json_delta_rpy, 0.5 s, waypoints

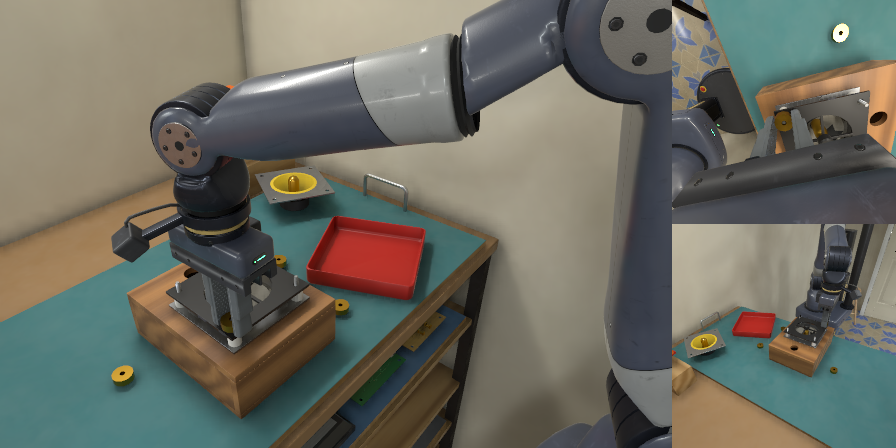R 453 223 125, 0 0 -100, 98 18 -1, 23. Camera 67 421 511, 62 -58 -53, -68 -73 0

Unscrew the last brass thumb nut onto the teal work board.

{"arm": {"position": {"x": 0.2, "y": -0.1, "z": 0.3}, "rotation": {"roll": 0.5, "pitch": -0.1, "yaw": 59.8}, "grip": 0.00}}
